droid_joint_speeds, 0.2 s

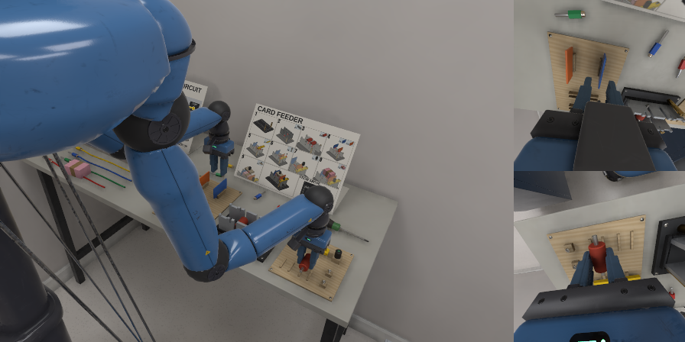R joints 25 7 94 0 -101 -25, 443 -385 60, 0 0 -100, 1 100 0, 26. L joints -19 35 61 0 -97 18, 609 37 117, -1 0 -100, 0 -100 0, 30. Torso joints 802. Base. Camera -264 -582 855, 73 39 -57, 50 -86 5

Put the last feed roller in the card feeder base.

[-0.28, -0.03, 0.35, 0.00, -0.32, 0.28, 1.00, 0.00, 0.00, -0.01, 0.00, 0.00, 0.00, 0.69, 0.000, 0.000, 0.000, 0.00]
